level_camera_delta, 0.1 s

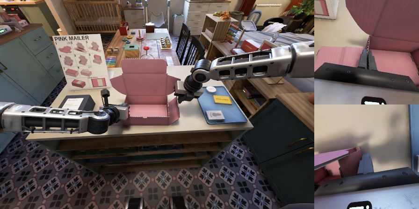R 110 411 387, -21 95 23, 98 20 3, 0. L -163 427 371, 12 55 83, 99 0 -15, 3. Base. Camera 478, 0 75 66, 100 0 0

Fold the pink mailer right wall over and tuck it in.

R470493502513502492500 L503510498499502500498 B500500500
